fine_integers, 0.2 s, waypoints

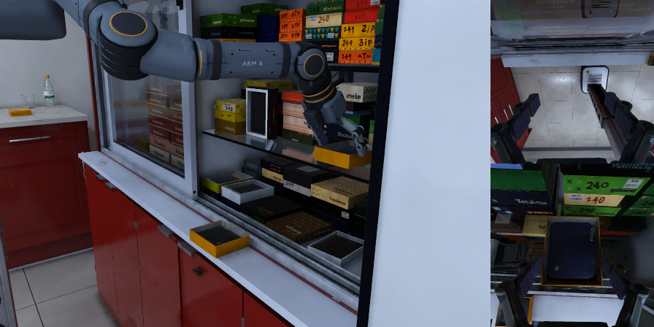R 584 -541 262, 57 2 -82, 3 -100 0, 98. L 404 337 552, 0 0 -100, 0 -100 0, 106. Camera -97 -1110 459, 57 78 -26, 81 -59 0
58430,-54099,26162,-29881,-366,-9374,9781,40373,33700,55186,-31390,1,33,10599

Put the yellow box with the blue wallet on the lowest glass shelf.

59905,-53276,24847,-29919,-273,-9474,9499,40223,33634,55238,-31413,0,10,10600
